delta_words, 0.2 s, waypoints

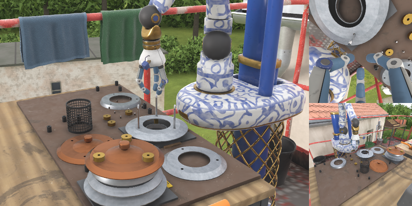R -1 433 1246, 5 100 2, -73 2 69, 29, tips 0 -23 146, 19 11 146, -20 11 146. Base. Camera 1361, 0 36 93, 100 0 0

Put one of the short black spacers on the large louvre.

R left 9 down 34 away 38 cw 7 close 4t500499501i501501501m499500501 B500500500
